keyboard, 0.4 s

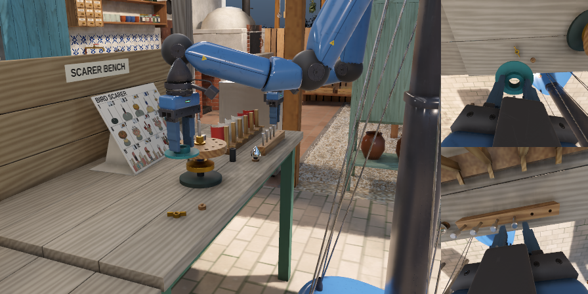R 224 357 1658, 0 100 0, 40 0 92, 35. L -99 259 941, 0 100 0, 60 0 80, 40. Base. Camera 464, 0 27 96, 100 2 0

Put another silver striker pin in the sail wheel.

R> a1 f12 w1 L> x11
